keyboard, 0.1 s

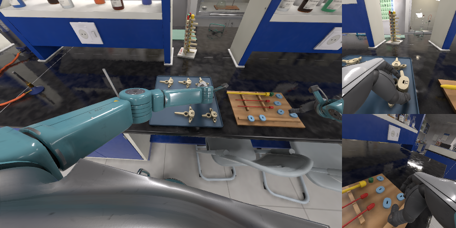R 588 430 329, -14 90 41, 94 0 34, 28, tips 16 17 107, 16 77 107, 6 43 74. L 225 484 487, 59 77 25, 39 0 -92, 31, tips 15 -15 124, 15 -79 126, 6 -43 74. Base. Head 13 55. Camera 506, 0 82 57, 100 0 0

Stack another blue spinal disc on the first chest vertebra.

R> d1 f5 w1 L> f1 x3 thumb 0 -4 0 index 0 3 0
